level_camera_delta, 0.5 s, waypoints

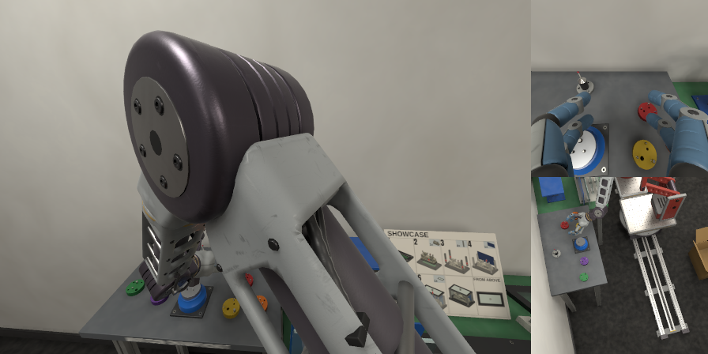R -178 475 475, 13 63 77, 99 -8 -10, 79, tips 18 -48 147, 18 48 147, -18 48 147, -18 -48 147. Camera 1511, 0 34 94, 100 0 0

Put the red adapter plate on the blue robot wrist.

R559536527510567504500t500500500i500501500m500501500r500499500
